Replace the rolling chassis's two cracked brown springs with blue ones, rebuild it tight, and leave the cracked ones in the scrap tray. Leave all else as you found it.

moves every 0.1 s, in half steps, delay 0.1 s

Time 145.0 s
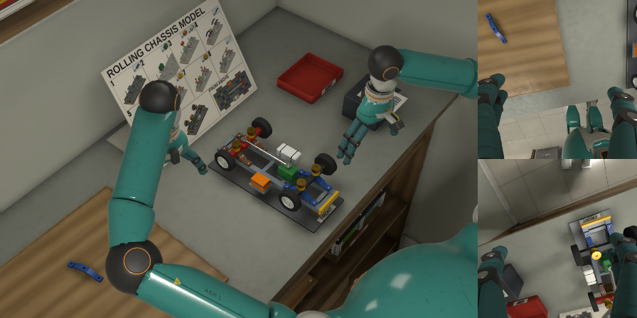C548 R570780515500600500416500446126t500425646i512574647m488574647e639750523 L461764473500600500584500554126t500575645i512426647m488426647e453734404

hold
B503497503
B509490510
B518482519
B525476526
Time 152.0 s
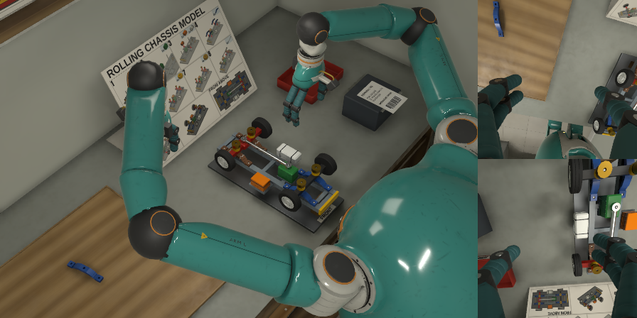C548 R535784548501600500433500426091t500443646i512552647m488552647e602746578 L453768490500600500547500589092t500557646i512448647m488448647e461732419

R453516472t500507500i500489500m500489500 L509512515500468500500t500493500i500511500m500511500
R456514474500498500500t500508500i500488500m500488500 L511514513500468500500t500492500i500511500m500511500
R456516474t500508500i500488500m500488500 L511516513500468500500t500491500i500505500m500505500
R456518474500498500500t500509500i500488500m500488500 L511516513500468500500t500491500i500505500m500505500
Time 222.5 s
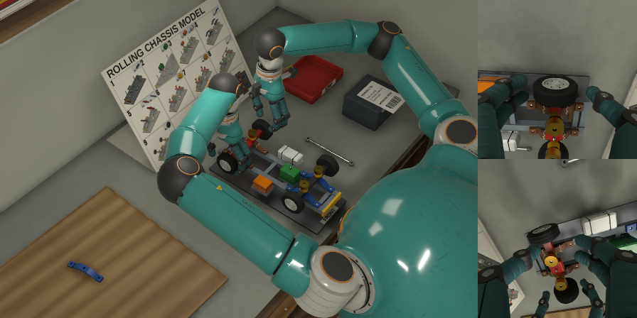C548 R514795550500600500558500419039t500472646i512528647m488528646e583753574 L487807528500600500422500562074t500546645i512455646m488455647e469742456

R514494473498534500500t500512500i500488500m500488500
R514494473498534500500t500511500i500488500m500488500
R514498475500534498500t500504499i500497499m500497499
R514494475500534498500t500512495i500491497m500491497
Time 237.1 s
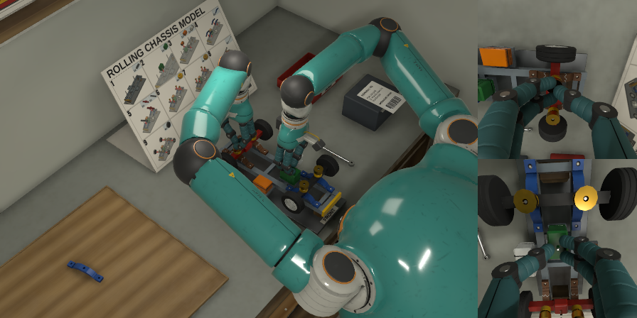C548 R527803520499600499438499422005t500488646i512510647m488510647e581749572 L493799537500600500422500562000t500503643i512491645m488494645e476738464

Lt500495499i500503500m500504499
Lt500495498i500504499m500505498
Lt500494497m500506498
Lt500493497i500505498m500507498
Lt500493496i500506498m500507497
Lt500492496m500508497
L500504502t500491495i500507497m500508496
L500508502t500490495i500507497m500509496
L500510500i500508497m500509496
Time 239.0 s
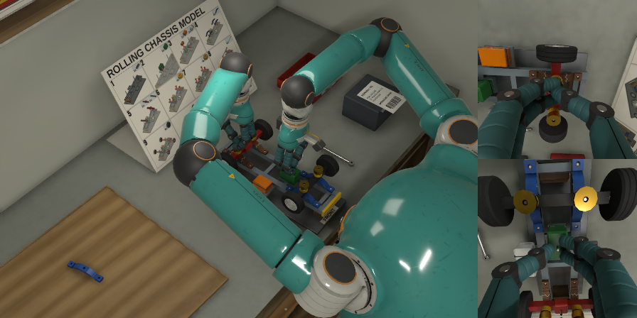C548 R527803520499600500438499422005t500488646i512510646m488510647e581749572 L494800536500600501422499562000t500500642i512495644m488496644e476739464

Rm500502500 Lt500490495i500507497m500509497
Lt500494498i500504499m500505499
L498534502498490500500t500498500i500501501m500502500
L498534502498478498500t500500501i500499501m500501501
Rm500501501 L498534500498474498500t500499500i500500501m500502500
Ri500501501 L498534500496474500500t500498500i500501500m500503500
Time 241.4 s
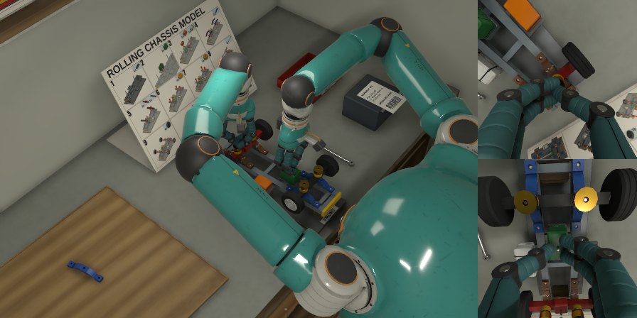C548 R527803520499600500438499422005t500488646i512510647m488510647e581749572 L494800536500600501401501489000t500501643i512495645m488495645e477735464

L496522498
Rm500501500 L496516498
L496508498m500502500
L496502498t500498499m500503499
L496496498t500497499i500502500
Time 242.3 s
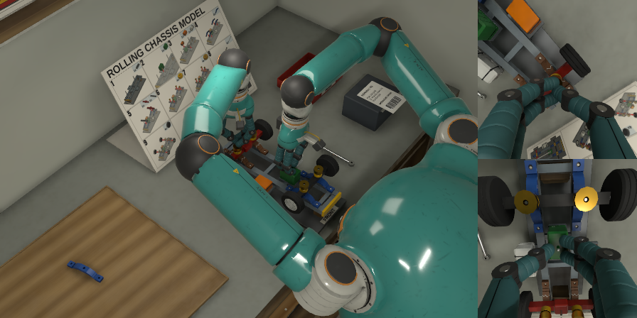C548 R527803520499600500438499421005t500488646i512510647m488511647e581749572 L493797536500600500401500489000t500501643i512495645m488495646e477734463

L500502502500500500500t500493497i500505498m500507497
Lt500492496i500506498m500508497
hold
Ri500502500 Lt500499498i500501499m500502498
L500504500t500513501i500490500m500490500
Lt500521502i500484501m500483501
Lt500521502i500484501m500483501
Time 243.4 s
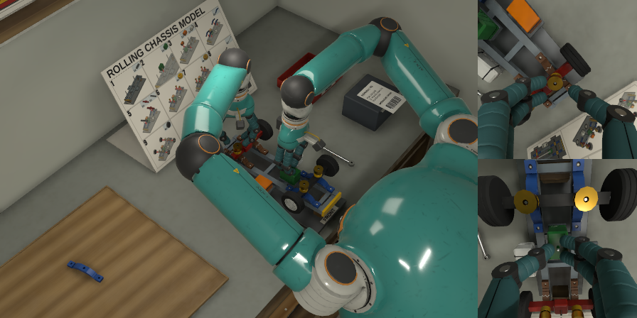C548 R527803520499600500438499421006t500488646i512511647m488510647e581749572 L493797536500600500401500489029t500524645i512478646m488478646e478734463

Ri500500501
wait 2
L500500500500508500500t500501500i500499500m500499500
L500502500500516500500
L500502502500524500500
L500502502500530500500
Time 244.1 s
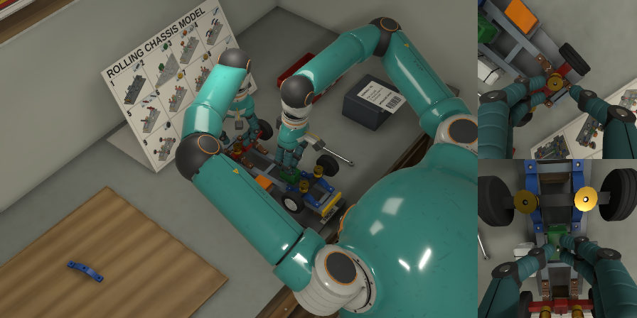C548 R527803520499600499438499421005t500488646i512511647m488510647e581749572 L493797536500600500400500495030t500524645i512477646m488477646e477734463

L502504502500532500500
Rm500501500 L502504500500532500500
L500504500500534500500
L500504502500534500500
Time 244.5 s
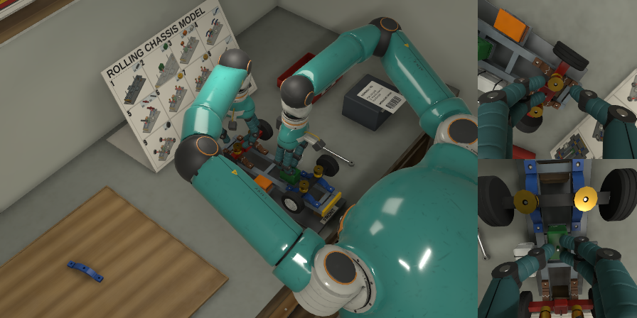C548 R527803520499600499438499421005t500488646i512511647m488510647e581749572 L494798536500600500402500518031t500524645i512477646m488477646e477736464

L500504502500532500500
L500504502500532500500
L498504500500534500500
L500504500500534500500
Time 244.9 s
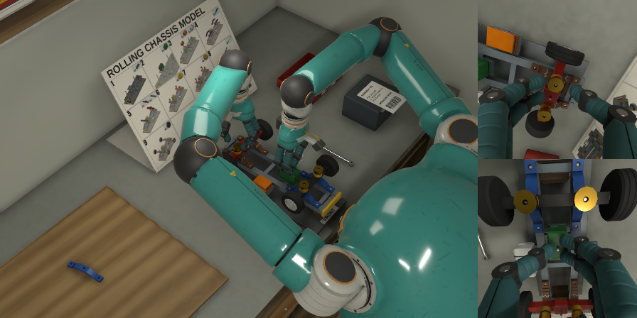C548 R527803520499600499438499421006t500488646i512511647m488511647e581749572 L494798536500600500409500542031t500524645i512477646m488477646e476737464

L500506502500528500500
L500508502500522500500
Ri500499500 L500510502500514500500
Ri500499500 L500510500
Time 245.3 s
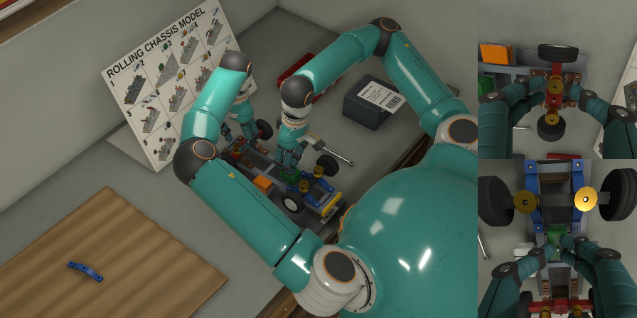C548 R527803520499600499438499421006t500488646i512511647m488511647e581749572 L494799536500600500420500560031t500524645i512477646m488477646e476739464

Ri500499500 L500512500
Ri500499500 L500514502
Ri500499500 L500516502
Ri500499500 L500514500
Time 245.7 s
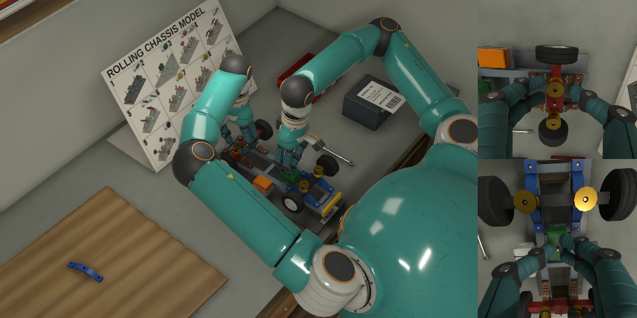C548 R527803520499600499438499422005t500488646i512510647m488510646e581749572 L494802536500600500422500562031t500524645i512477646m488477646e475740464

Ri500499500m500500501 L500512500
Ri500499500 L500508500
Ri500500501
Ri500500501 L500502502
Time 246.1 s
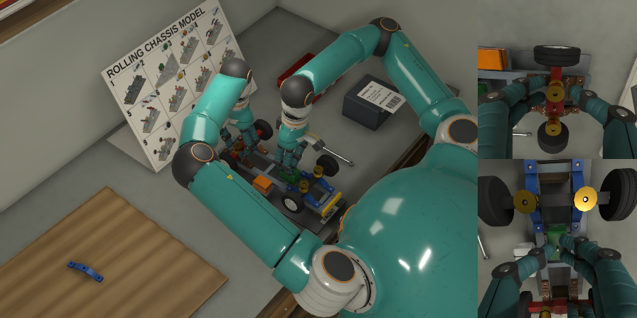C548 R527803520499600499438499421005t500488646i512510647m488510647e581749572 L494804536500600500422500562031t500524645i512477646m488477646e475741464

Ri500501500
Ri500500499
Ri500500499m500500499 Lt500496500i500503500m500503500
R500510502i500500501 L498500500t500488500i500511500m500511500
R500512502i500500501 Lm500511500
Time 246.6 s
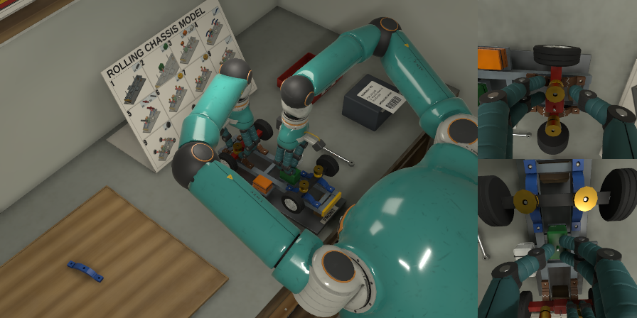C548 R527804520499600500438499421005t500488646i512510646m488510646e581749572 L494804536500600500422500562027t500523645i512478646m488478646e475741464

R500514502m500500501 Lt500498500i500501500m500501500
R500516504t500501499i500501501 Lt500495497i500503498m500504498
R502520504m500501501 Lt500493497i500504498
R502522504t500502499i500502501 Lt500490497i500507499m500507499
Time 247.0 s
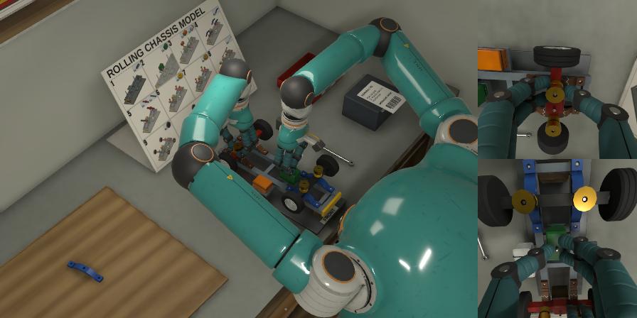C548 R526804520499600499438499421005t500487646i512509646m488509646e581749572 L494804536500600500422500562015t500516645i512484646m488484646e475741464

Rm500502502 Li500507499m500507499
Rt500503500i500503502 Lt500490496i500507498m500508498
Lt500489496
Ri500503503 Lt500488495i500507497m500508497
Rt500503499m500502502 Lt500487495i500508497
Rt500504499i500504503m500503502 Lt500487494m500509497
Lt500486494i500509497
Lt500485494m500510497
Rm500503503
Ri500505503 L500498502t500484493i500510496m500511496
Rm500504503 L500496502t500483492i500511496m500512496
Rt500505498
Ri500506503 L500494502t500482491i500512495m500513495
L498492502t500481491i500513495m500514495
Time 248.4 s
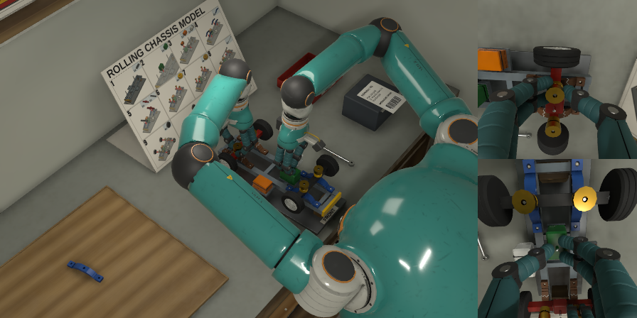C548 R526804520499600499438499421004t500488646i512509646m488509646e581749572 L494804536500600500422500562011t500514645i512486646m488486646e475741464

L498490502t500480490i500513494
Rm500505503 L500488502t500479490i500514494m500515494
Rt500505498 L500488502
Ri500507504 L500486502t500478489i500516493m500517493
Rt500506497 L500486502
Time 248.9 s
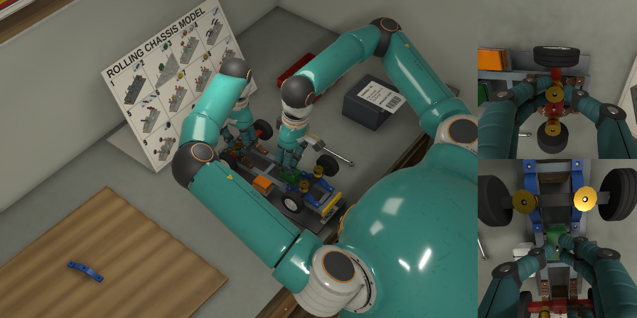C548 R526804520499600499438498421005t500488646i512509646m488510646e581749572 L494804536500600500422500562012t500514645i512486646m488485647e475741464

Lt500477488i500518492m500519492
Lt500476487m500519491
Ri500508503m500506503 Lt500475486i500519491m500520491
hold
Lt500474485i500520490m500521490
Rt500506497i500508504
Lt500473484i500521489m500522489
hold
Rt500507497i500508504 Lt500472484i500522489m500523489
Rm500506503 Lt500471483i500523489m500524489
hold
Ri500509504 Lt500470482i500524488m500525488
Lt500469481i500525487m500526487
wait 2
Rm500506503
Rt500507498
hold
Ri500509504
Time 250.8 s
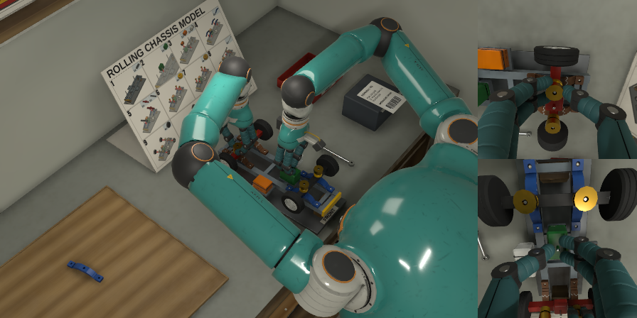C548 R527803520499600499438499421004t500489646i512510646m488511647e581749572 L494803536500600500422500562011t500514645i512486646m488485647e475741464

Ri500509504
hold
hold
hold
hold
Rt500506497 Lt500468479i500526486m500527485
Lt500466478i500528485m500529485
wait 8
Rm500505503 L500490500
hold
L500488502
hold
Rt500506497 L500488502
hold
Lt500466477m500529484
hold
Ri500509505
hold
Ri500510505 L500486500
hold
Rm500505503
L500486500
L500484502
Ri500510504
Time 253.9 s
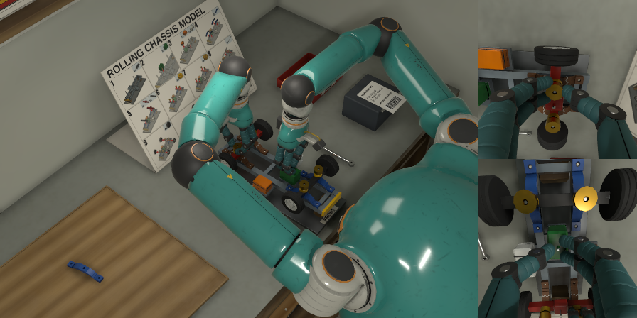C548 R527803520499600499438498421004t500488645i512510647m488510647e581749572 L494803536500600500422500562011t500514645i512486646m488485647e475740464

Rt500506498
Rt500502499
Rt500501500i500511504
L500490500
Rt500500501 L500494500
Rm500506503 L500500502
Rt500499500 L500500502498496500500
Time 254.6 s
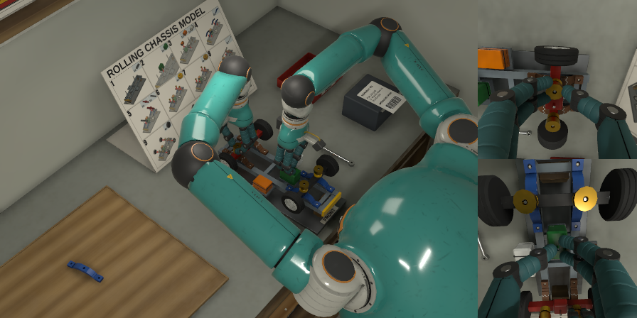C548 R527803520499600499438498421002t500491645i512510647m488510647e581749572 L494802536500600500422500562011t500513645i512486646m488485647e475740464

Rt500499500 L500500502498488500500
Ri500512504 L500500502500482500500
Rt500499501 L502498504500478500500
L502498504500476500500
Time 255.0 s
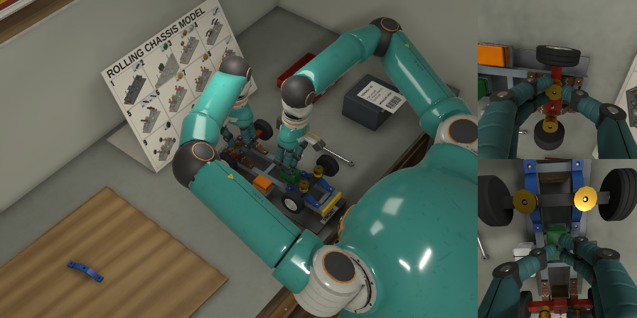C548 R526803520499600499438499421002t500490645i512509647m488510647e581749572 L493803536500600500417500556010t500513644i512487646m488485647e475740464

Rt500498501 L502498506500474500500
Rm500507503 L503498508500472500500e506490503
Ri500513504 L501498508500472500500e508488503
Rt500497501 L501498508500482500500
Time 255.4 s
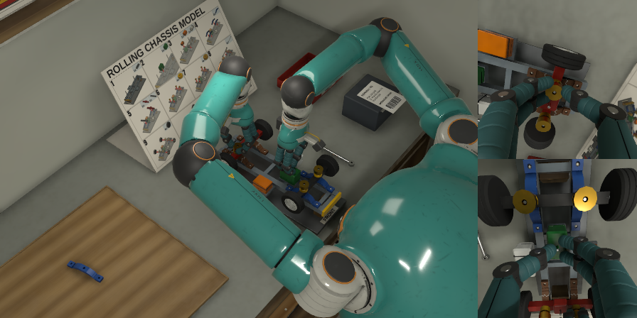C548 R526803520499600500438499421002t500490645i512509646m488510647e581749572 L493802536500600499408500540010t500513644i512487646m488484647e476739464

hold
L503498508502496500500t500467478i500526486m500532483
hold
Rt500496502i500514504m500508503
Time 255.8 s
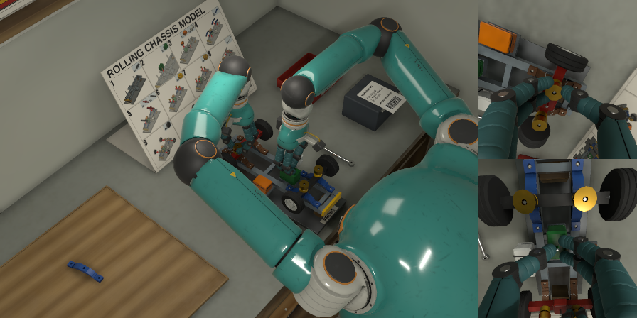C548 R526803520499600500438499421002t500490645i512509646m488510647e581749572 L493802536500600500406500533010t500513644i512487646m488484647e476738464

L503498508500496500500
L501498508500484500500
Rt500495502 L501498508500472498500
L501498508502464500500
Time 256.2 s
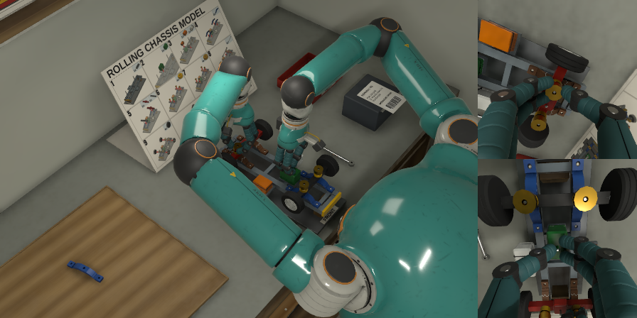C548 R527803520499600500438499421003t500490645i512510646m488510646e581749572 L493802536500600499404500529010t500513644i512487646m488484647e476738464

L501498508502462500500
Rt500494503m500508503 L501498508500460500500
Ri500514505 L501498508500462500500
Rt500493503 L499498508500476500500
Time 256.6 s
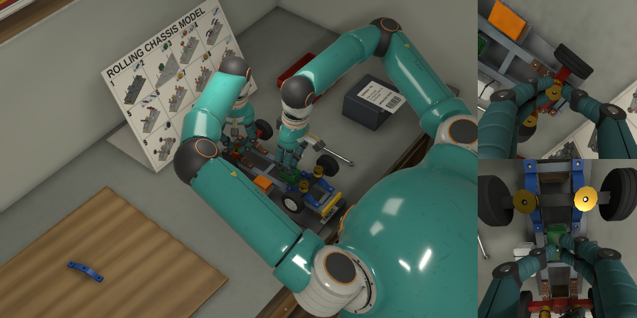C548 R527803520499600500438499421003t500490645i512510646m488510646e581749572 L493802536500600499400500503010t500513644i512487646m488484647e476737464

hold
hold
Rt500492503 L499500508502470500500
L499500506502442500500
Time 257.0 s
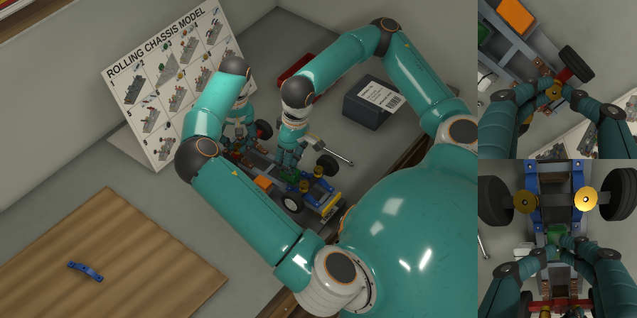C548 R527803520499600500438499421003t500490645i512510646m488510646e581749572 L493802536500600499400500493010t500513644i512487646m488484647e477737464

Rm500508503 L497498506500430500500
Rt500491504 L497498506500428500500
Ri500514505 L499498506500426502500
Rt500490504 L498498504500432502500
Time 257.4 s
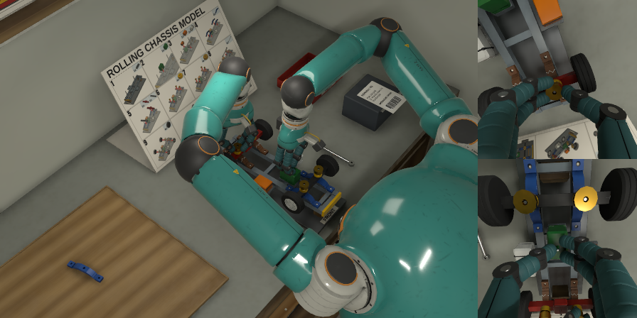C548 R527803520499600500438499421003t500490645i512510646m488510646e581749572 L494802535501600500414501449010t500513644i512487646m488484647e477735463

L497500506500458500500
hold
Rt500489504
hold
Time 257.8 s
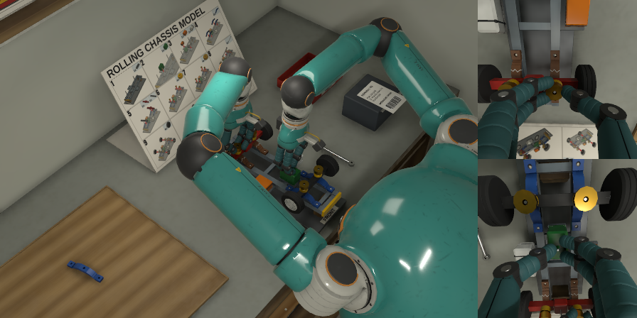C548 R527803520499600500438499421003t500490645i512510647m488510647e581749572 L494802535501600500434500425010t500513644i512487646m488485647e478733463

Rt500488504 L497498506500496500500
L498498504500490500500
L500498502500484500500
Rt500487504 L500496502500474500500
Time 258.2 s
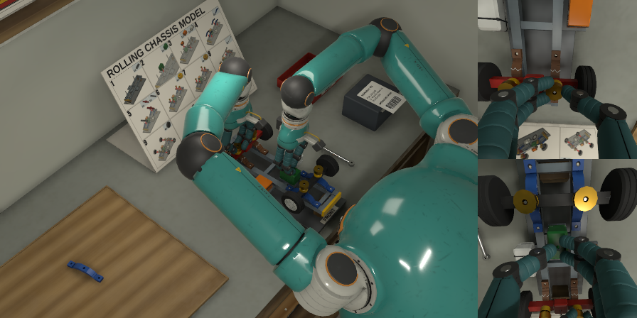C548 R527803520499600500438499421003t500490645i512510647m488510647e581749572 L494802535501600500438500422010t500513644i512488646m488484647e478733463

L500494502500466500500
L500494502500466500500e512480499
Rt500487504i500515505e498506502 L498494502500472500500e520470500
Rt500487504 L498492502500482500500e516476501
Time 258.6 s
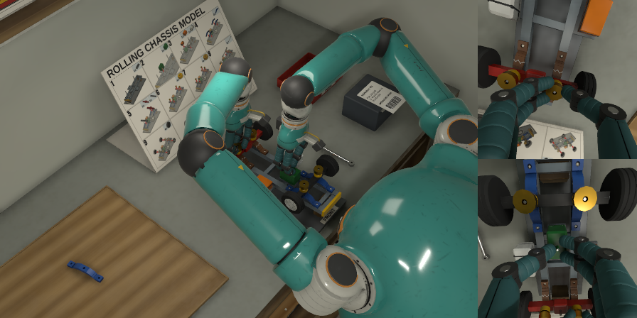C548 R526803520499600500438499421004t500489645i512510647m488510647e581749572 L494802535501600500457501410010t500513644i512488646m488484647e479731463

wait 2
Lm500530484
Lt500473485i500520490m500523489
Lt500490496i500507497m500508497
L496488502t500501500i500499500m500499500
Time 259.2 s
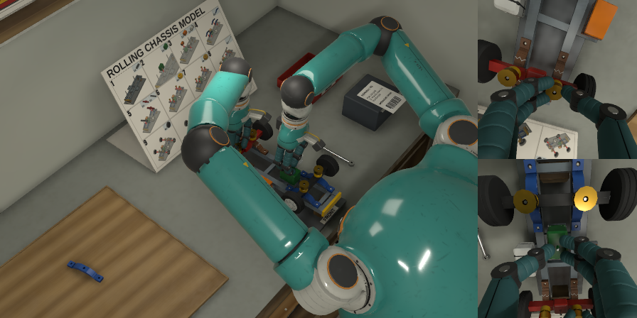C548 R527803520499600500438499421005t500488645i512511647m488511647e581748572 L494802535501600500462501408010t500513644i512488646m488484647e481728463

L496482502498504500500t500502500i500498500m500498500
L496484502498510500500t500502500i500497500m500497500
L496496500498526500500t500509500i500491500m500492500
Ri500514504m500507502 L496498500500548500500t500508501i500491501m500494500
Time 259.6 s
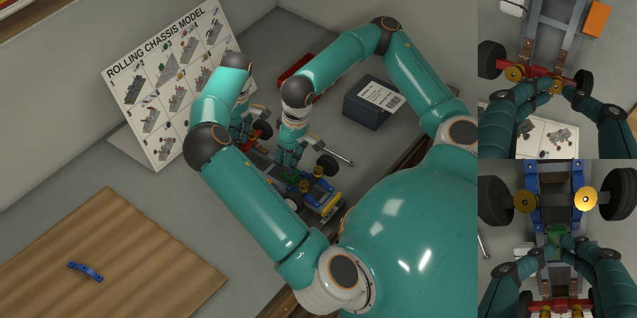C548 R527803520499600500438499421005t500488645i512511647m488511647e581748572 L494798535501600500458501409014t500515645i512486646m488482647e481727463

L496502500498574500500t500507501
L496502502498594500500
L496502504500604500500t500502500i500498500
Rm500506502 L496502504500606500500
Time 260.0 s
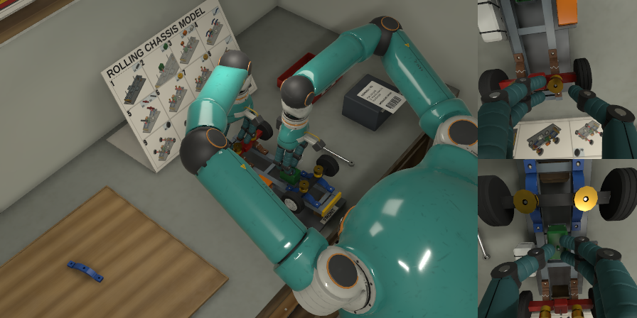C548 R527803520499600500438499421005t500488645i512511647m488511647e581748572 L494798535500600500419500441029t500523646i512478647m488477647e480730463

Rt500489504 L496502502500606500500t500501500
L498502504500606500500
Rm500505502 L498502504500604500500
L500502504500604500500e499510506
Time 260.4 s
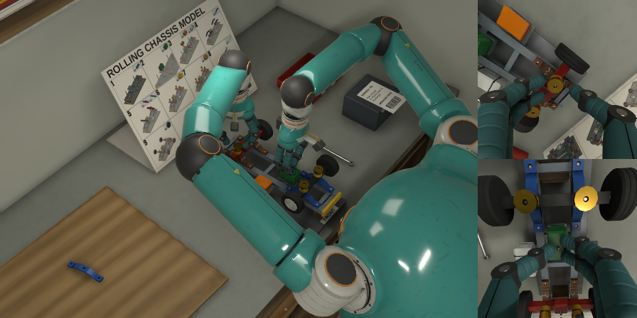C548 R527803520499600500438499421005t500488645i512511647m488511647e581748572 L493798536500600500401500517031t500524645i512477647m488476647e477735463

Rt500490504i500513504 L500502504500606500500
L502502504500608500500
Rm500504502 L500504502500606500500
L500502502500606500500
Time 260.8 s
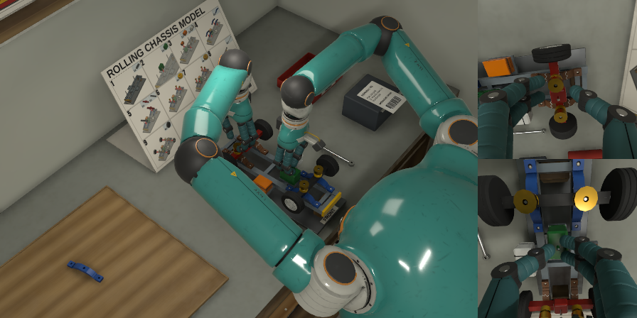C548 R527803520499600500438499421005t500489645i512511647m488511647e581748572 L494798536500600500443500582031t500524645i512476647m488476647e476738464

Rt500491504 L500500502500606500500
L502502502500606500500
Ri500512504 L500502502500606500500
Rm500503502 L500502502500606500500e498506500
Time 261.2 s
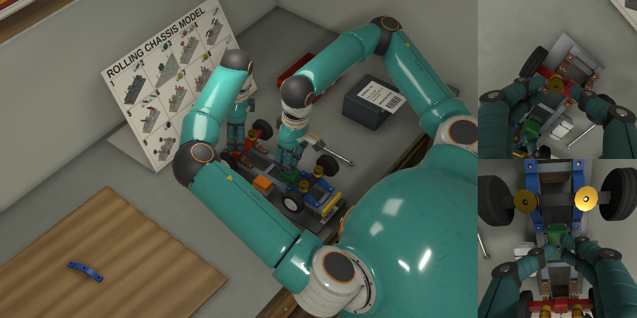C548 R527803520499600500438499421005t500489645i512511647m488512647e581748572 L494798536500600500518500598031t500524645i512476647m488476647e475741464

L500500502500606500500
Rt500491503 L500500500500604500500
Rt500492503i500511504m500503502 L498502498500604500500
L498502498500606500500
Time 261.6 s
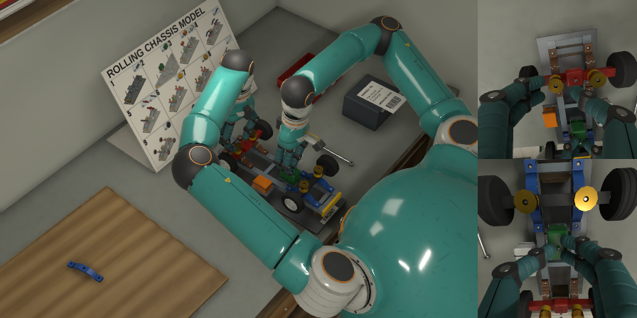C548 R527803520499600500438499421006t500489646i512512647m488511647e581748572 L495798536500600500582500557031t500524645i512476647m488476647e475743465

Ri500510504m500502502 L498502500500606500500
L498502500500606500500
L498504500500606500500
Rm500503501 L498504498498606500500
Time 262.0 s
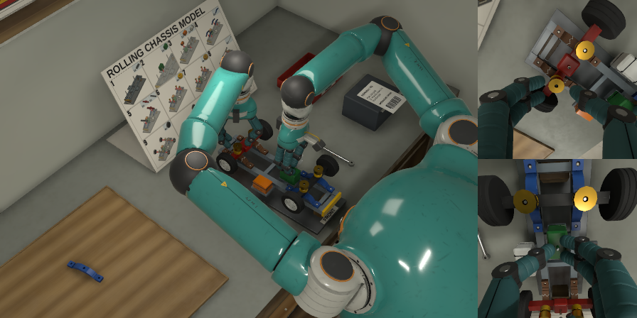C548 R526803520499600500438499421005t500488646i512511647m488511647e581748572 L495798536500600501598500481031t500524645i512476647m488476647e473746464

Rt500493503 L498506500498606500500e498506498
L496508500500602500500
Rt500494502i500510503 L496508500500582500500
Rm500502501 L496506502500560500500
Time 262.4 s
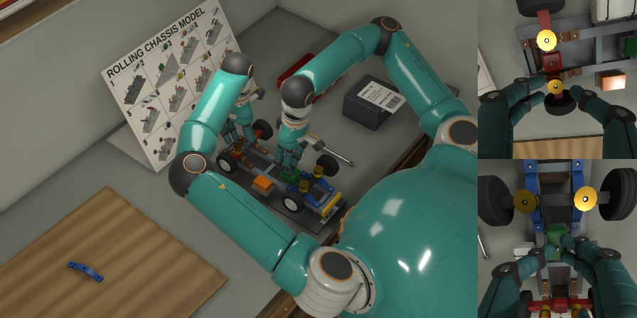C548 R527803520499600500438499421005t500488646i512511647m488511647e581748572 L495799535500600500556500417031t500524645i512476647m488476647e473748464

L498510502500534500500
Ri500509503 L498512502
Rm500502501
L498504502
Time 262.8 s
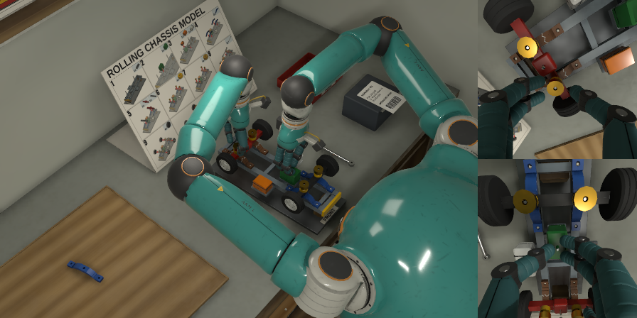C548 R526803520499600500438499421006t500488645i512511647m488511647e581748572 L494801535500600501530501405031t500524645i512476647m488476647e472750464

Rt500495502
hold
Lt500496500i500504500m500505500
Ri500508503 L500504500t500488500i500512500m500513500
Lt500488500i500512500
Rm500502500 Lt500496499i500504499m500504499
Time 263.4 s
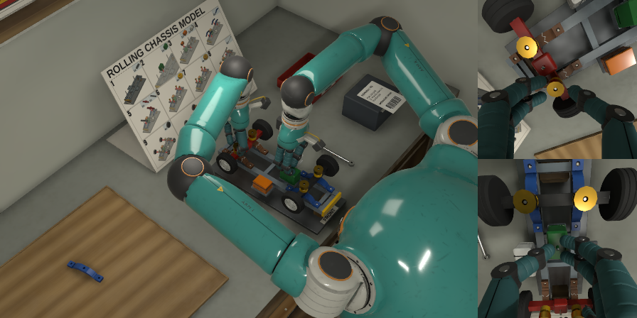C548 R526803520499600500438499421006t500488645i512511647m488511647e581748572 L494801535500600501530501405023t500520646i512480647m488481647e472750464

Rt500496502 Lt500491495i500508496m500508496
Rm500501500 Lt500481490i500515493m500515492
Ri500507504m500501501 Lt500477488i500519491m500519491
Li500519492
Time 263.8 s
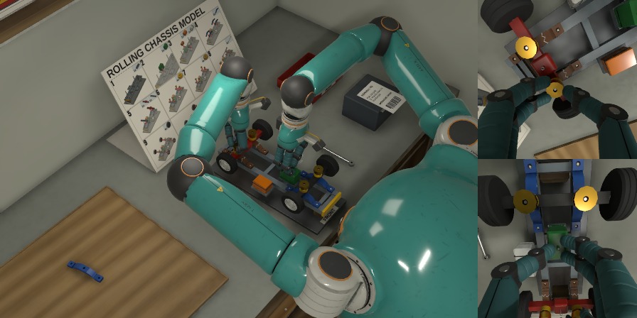C548 R527803520499600500438499421006t500489645i512512647m488511646e581748572 L494802535500600501530501405013t500515644i512484646m488486646e472750464

Rm500500501 Lt500478488i500521491m500518492
hold
Ri500507503 Lt500478489m500517493
hold
Ri500507503
Rt500497502
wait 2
Ri500506503 L498498504500484498500
L500498504500466498500
L500500504500446500500
